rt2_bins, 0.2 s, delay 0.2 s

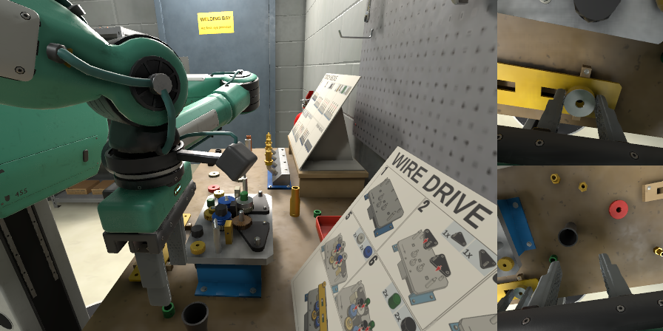R 534 -188 163, 0 0 -100, 21 -98 0, 48. L 378 -38 34, 0 0 -100, 21 -98 0, 38. Base. Camera 693 -383 379, -27 90 -36, 96 27 -4

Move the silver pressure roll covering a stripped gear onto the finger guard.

0 128 128 128 128 128 128 143 128 128 128 128 128 128 141 128 128 128
